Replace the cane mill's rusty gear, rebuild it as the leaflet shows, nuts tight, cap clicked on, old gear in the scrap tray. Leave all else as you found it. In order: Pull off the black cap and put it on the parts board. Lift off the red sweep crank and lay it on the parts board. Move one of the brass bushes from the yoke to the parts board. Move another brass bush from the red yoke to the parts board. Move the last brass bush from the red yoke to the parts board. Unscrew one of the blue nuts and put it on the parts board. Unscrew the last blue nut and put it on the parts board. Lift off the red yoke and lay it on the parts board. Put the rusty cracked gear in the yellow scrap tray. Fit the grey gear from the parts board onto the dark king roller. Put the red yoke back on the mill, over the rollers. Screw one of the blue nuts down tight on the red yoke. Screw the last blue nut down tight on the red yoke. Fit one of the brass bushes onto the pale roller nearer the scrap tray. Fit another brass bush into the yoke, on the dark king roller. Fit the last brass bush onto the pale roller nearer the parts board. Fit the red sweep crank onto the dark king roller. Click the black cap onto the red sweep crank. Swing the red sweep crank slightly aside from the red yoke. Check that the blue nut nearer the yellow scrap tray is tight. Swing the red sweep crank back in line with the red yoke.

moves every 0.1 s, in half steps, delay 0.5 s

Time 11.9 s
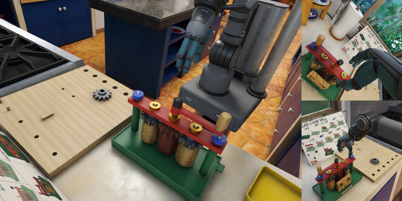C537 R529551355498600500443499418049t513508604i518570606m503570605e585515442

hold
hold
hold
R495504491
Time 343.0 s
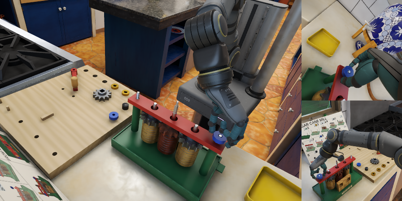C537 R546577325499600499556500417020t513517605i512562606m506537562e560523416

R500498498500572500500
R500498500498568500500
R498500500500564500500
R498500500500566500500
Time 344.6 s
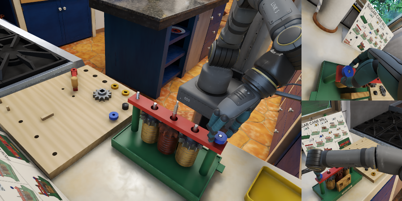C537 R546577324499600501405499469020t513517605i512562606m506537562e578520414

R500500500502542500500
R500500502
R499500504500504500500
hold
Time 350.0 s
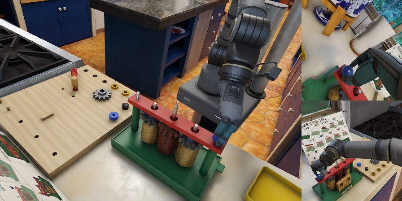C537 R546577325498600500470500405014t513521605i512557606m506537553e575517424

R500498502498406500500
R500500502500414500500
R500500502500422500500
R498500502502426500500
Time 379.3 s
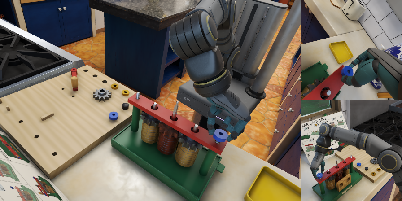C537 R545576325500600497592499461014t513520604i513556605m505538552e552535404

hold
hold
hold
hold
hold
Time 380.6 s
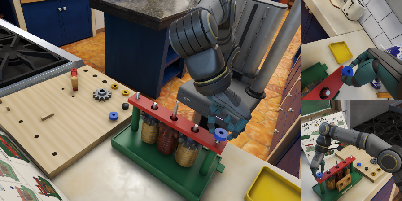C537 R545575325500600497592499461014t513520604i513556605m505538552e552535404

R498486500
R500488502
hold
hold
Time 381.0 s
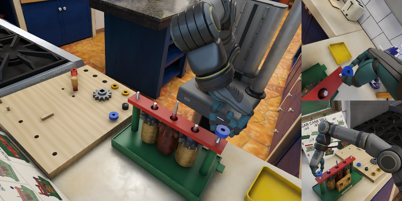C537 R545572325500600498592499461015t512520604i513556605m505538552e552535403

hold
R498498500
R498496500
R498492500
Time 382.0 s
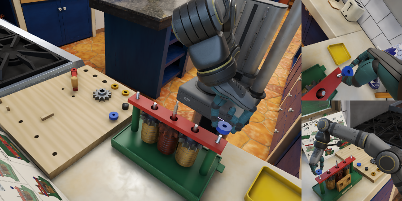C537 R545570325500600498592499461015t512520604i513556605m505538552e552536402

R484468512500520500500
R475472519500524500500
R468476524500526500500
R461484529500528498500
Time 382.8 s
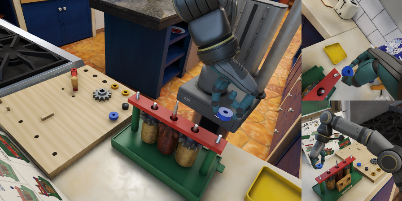C537 R543561327499600498587500450015t512520604i513556605m505538552e553534404

R444502538500536500500
R444502540500536500500
R446500541500538500500
R446498541500538500500
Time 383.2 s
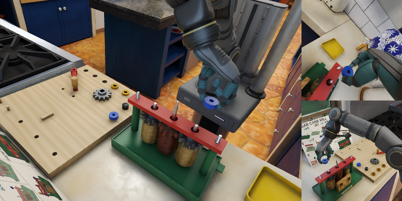C537 R536559332499600499576499435015t512520604i513556605m505538552e554529412

R446498539500538500500
R444500538500538500500
R444500538500536500500
R444502540502536500500
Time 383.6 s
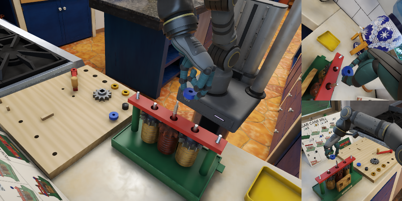C537 R526559339499600499560499420015t512520604i513556605m505538552e555524419

R446502539502536500500
R446502539502538502500
R446500539500538502500
R444500540500538500500
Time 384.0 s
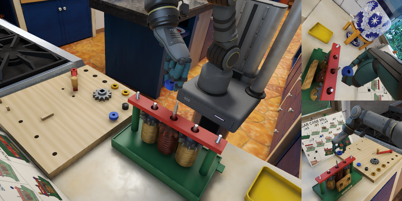C537 R517559346499600499540499408015t512520604i513556605m505538552e558522424

R446498539500536500500
R446500539500536500500
R446500539500538502500
R446502539500538500500
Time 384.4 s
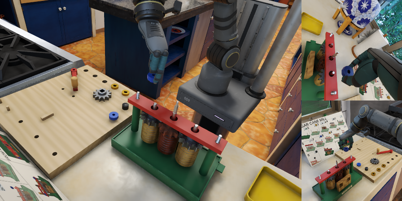C537 R507560353499600500518500402015t512520604i513556605m505538552e559520427

R446502539500538500500
R446506539500538500500
R446512539500536500500
R448520537500536500500
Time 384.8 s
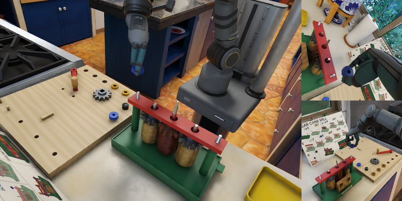C537 R498560360499600500495500400015t512520604i513556605m505538552e560519429

R451530533500536500500
R457540530500532502500
R462548525500524502500
R471554518502514502500
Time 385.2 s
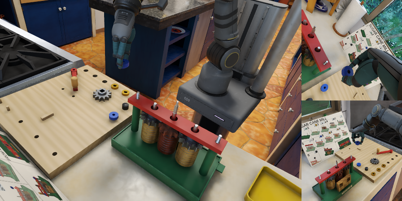C537 R488560366499600500472500404015t512520604i513556605m505538552e560519430

R478560513
R487564508
R491564505500500500500
R494564501
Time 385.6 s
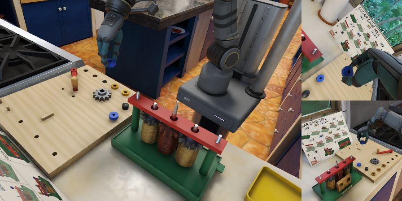C537 R480565372499600500452499412014t512520604i513556605m505538552e559519431

R496564499
R498562498
R498560498
R498556498
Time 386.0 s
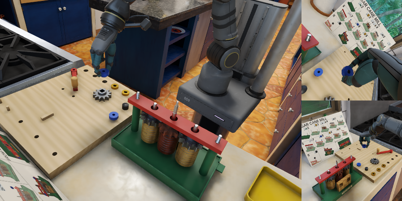C537 R475576375498600501447500415014t512520604i513556605m505538552e557520430

R498550500
R498544500
R500542500
R498536500
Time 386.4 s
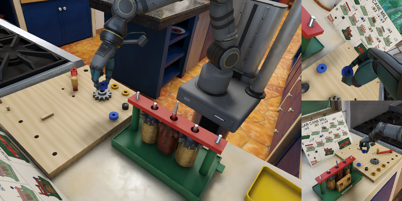C537 R475587375498600501447500415014t512520604i513556605m505538552e555521430

R500534500
R498528500
R500524500
R498520500
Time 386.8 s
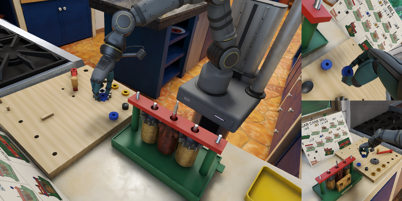C537 R475596375499600501447500415014t512520604i513556605m505538552e552523429

R500516500
R498510500
R498506500
hold
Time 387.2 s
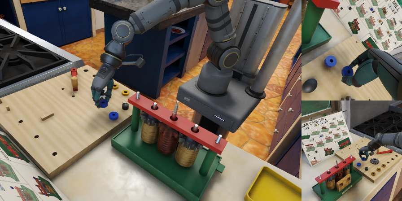C537 R474603375498600501447500415014t512520604i513556605m505538552e550524429

hold
hold
hold
hold
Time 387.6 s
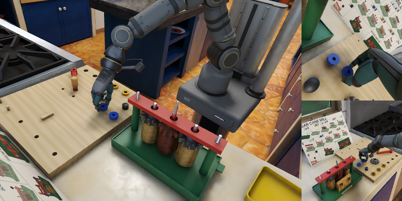C537 R474606375498600501447500415014t512520604i513556605m505538552e549525429

R502500500
hold
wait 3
R500502498
R500506498
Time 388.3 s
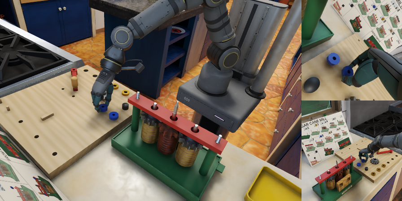C537 R474606375498600501447500415014t512520604i513556605m505538552e548525429

R500510500
R500510500
R498510500
R500510500
R500500500
R500498500
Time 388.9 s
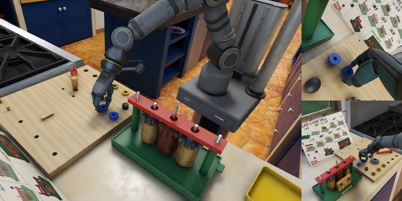C537 R475607375498600501447500415014t512520604i513556605m505538552e548525429

hold
hold
hold
hold
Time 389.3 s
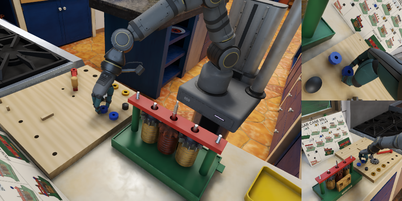C537 R475608375498600500447499415014t512520604i513556605m505538552e548525429

Rt501510498i501491498
Rt501504499i501496499
Rt500499500i500501500
Ri500501500
Rt500498500i500502500
Rt500498500i500502500
Rt500495500i500504500
Rt500493500i500508500m500499504
Rm500498506
Ri500505500m500500506
Rm500500505
Rt501499500m500500504
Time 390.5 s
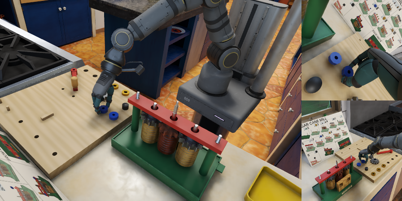C537 R475608375498600501447500415018t512518605i513559605m505538552e548525429

Rm500499503
hold
Rm500500501
hold
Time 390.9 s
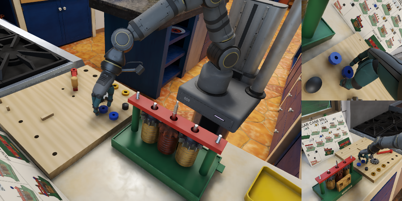C537 R475608375498600501447500415027t512512605i513566605m505537558e548525429

hold
R498492500
R500482500
R500466500
R500450500
R498428500500502500500
R498410500
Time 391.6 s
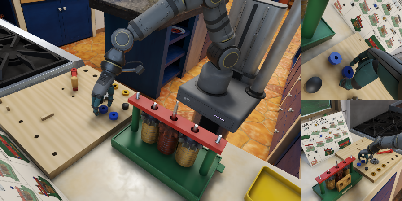C537 R475608375498600501447500415028t513511605i513567605m505537562e548525429

R498392500500502500500
R500382500
R507376495500502498500
R516378490500504498500
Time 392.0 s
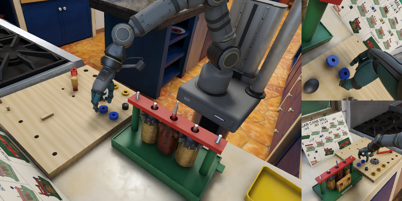C537 R475604375498600501447500415028t513511605i513567605m505537562e550524429

R536390477
R556408460
R579436445500502500500
R592462437
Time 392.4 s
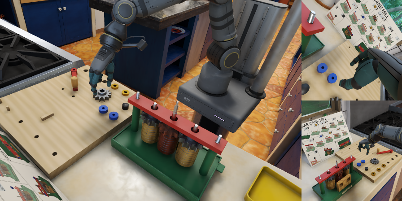C537 R474585375498600500446499416029t513511605i513567605m505537562e555521430

R599486432500502500500
R601498430500502500500
R601502430
R601502430500502500500
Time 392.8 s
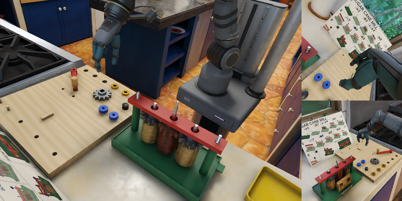C537 R480566371499600501444500417029t513511605i513567605m505537562e561519430

R595500433
R588502436500502500500
R573502446
R559500458
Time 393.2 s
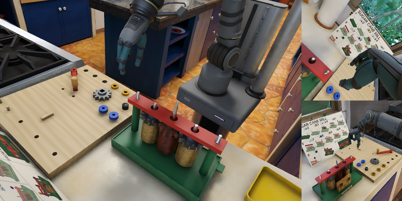C537 R497561359498600501443500418029t513511605i513567605m505537562e570516431

R541500472
R527498482
hold
hold
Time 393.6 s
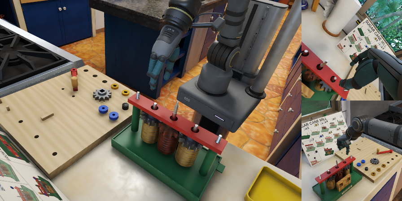C537 R512561349498600501442500418029t513511605i513567605m505537562e575516432

R498500500
hold
hold
hold
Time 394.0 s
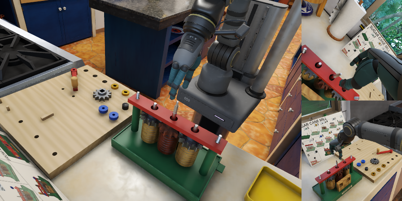C537 R523561341498600501442500419029t513511605i513567605m505537562e576516431

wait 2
R498500502
hold
R498500502500502500500
hold
R498500500
hold
Rt500498501i501504501m500500504
Rt500491501i502511501m499503519
Rt500484500i504517500m498521536
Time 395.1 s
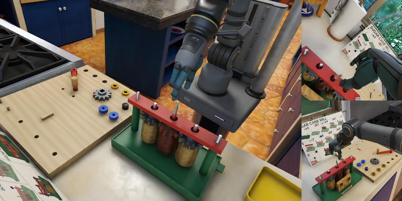C537 R524561341498600501442500419029t513511605i513567605m505537562e576516431

Rt500482498i504517498m498541537
Rm499549524
Rt500493498m500532507
Rm500518500
hold
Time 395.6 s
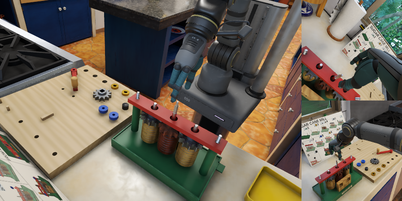C537 R524561341498600501441500419038t513505606i514575606m505537574e576516431

hold
hold
hold
hold
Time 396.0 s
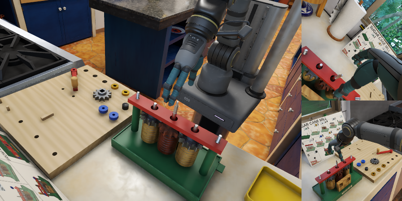C537 R524561341498600501441500419081t513490603i517588604m503584605e576516431

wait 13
R498510500t500507501i500495501m500497500
R498522500t500513501i500488501m500492500
R498542500t500514501i500486501m500487500
R498554502t500506500i501494500m500487500
R498562502t500505500i501496500m500495500
R498560502i500499500
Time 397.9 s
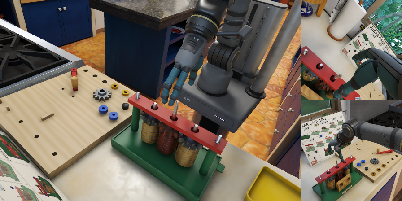C537 R524561341498600501441500419081t513490603i517588604m503589605e576516431

R498552502t500508500i500495500m500499500
R498538502t500501500i500499500m500497500
R498522502t500499500
hold
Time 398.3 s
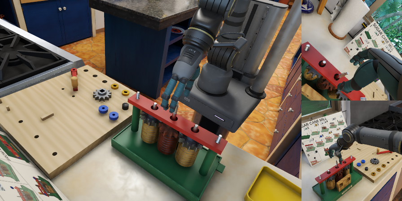C537 R523569341498600501441500419061t513503604i518576605m503576605e576516431

hold
hold
R498500500
R498504500
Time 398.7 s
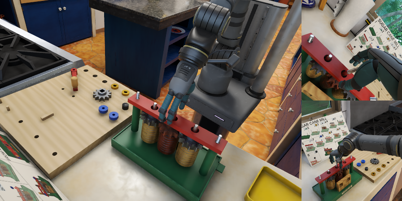C537 R523578341498600501441500419054t513507604i518573605m503574605e575516430

R498508500
R500510500
R500510500
R498510500
R498510500
R498512500
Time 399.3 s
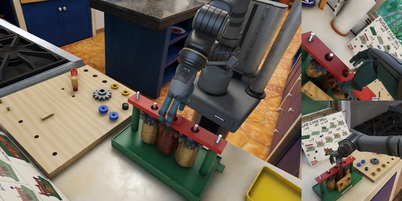C537 R523579341498600501441500419056t513505604i518574605m503573605e575516430

R500510500
R500508500
hold
hold
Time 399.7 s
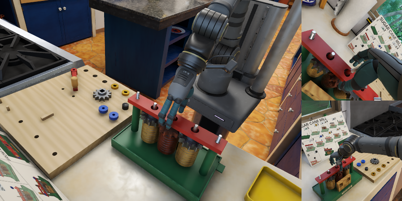C537 R523581341498600501441499419056t513505604i518574605m503573605e574516430

hold
Rt500503500i500497500m500497500
Rt500505500i500495500m500495500
Rt500505500i500495500m500495500
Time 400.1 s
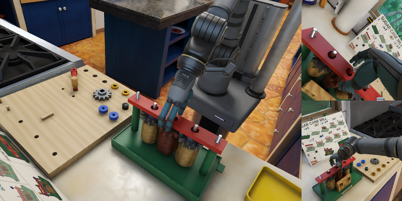C537 R523582341498600501441500419056t513505604i518574605m503573605e574516429

Rt500505500i500495500m500495500
Rt500505500i500495500m500495500
Ri500495500m500495500
Rt500504500i500495500m500495500
Rt500504500i500495500m500495500
Rt500504500i500495500m500495500
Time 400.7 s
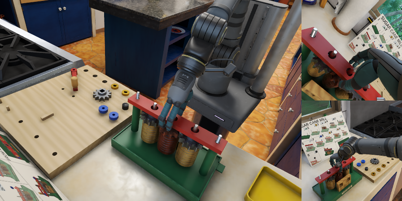C537 R523582341498600501441500419048t513509604i518570605m503569605e574516429

Rt500501500i500499500m500499500
Rt500510499i500495499m500498499
R498500502t501519496i499489497m500495498
Rt502525493i499485496m500492497
